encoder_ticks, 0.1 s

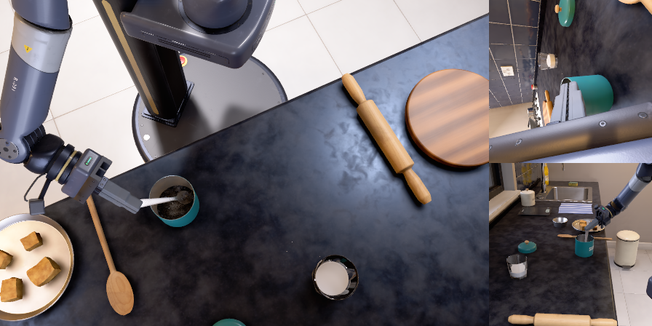R joints 111 55 82 -116 -80 -69, 89 -487 101, 90 -13 -42, -43 -32 -84, 1. Torso joints 530. Camera 334 -581 899, -10 28 -95, 94 34 0
3306,2670,2982,732,1136,1258,1,530

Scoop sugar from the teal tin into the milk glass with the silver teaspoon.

3322,2715,2931,751,1057,1316,0,530
